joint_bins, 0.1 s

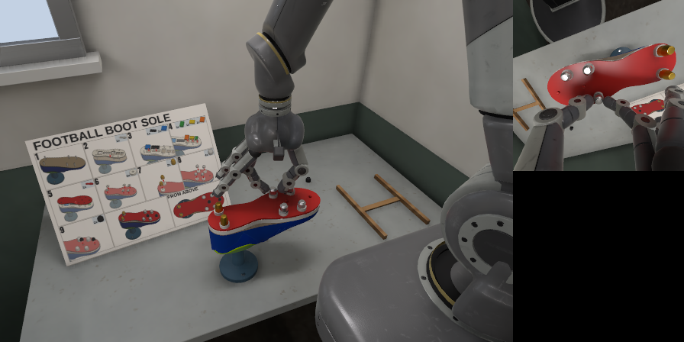R joints -18 17 -5 128 -7 40 -68, 455 97 196, 0 0 -100, 37 93 0, 16, tips 0 -21 176, 30 115 165, 0 18 178, -30 115 165. Torso joints 807. Base. Camera -78 331 656, 76 -28 -59, -36 -93 -2

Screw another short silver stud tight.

128 128 128 128 128 128 128 27 128 128 128 128 128 128 128 128 128 128 128 128 128 128 128 128
